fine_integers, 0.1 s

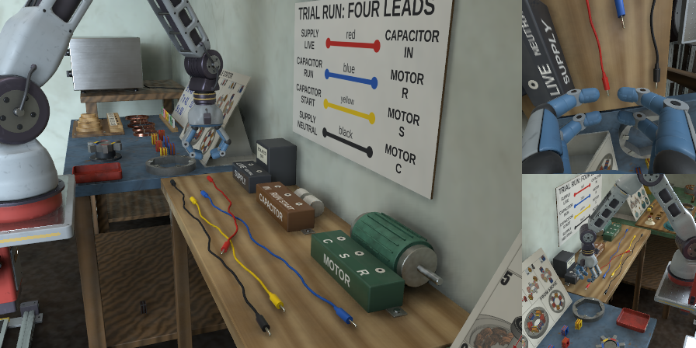R 732 232 64, 0 0 -100, -99 14 0, 22, tips 18 -19 131, 18 19 131, -18 19 131, -18 -19 131. Base. Camera 446 -1009 404, 32 90 -29, 94 -34 0
73217,23184,6389,20547,-23741,8,2202,1842,-1925,13069,1842,1878,13069,-1842,1876,13065,-1842,-1879,13071,0,0,0

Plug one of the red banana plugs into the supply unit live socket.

73257,22953,6132,20576,-23721,6,2185,1842,-1867,13124,1842,1889,13093,-1842,1890,13093,-1842,-1889,13094,0,-25,1
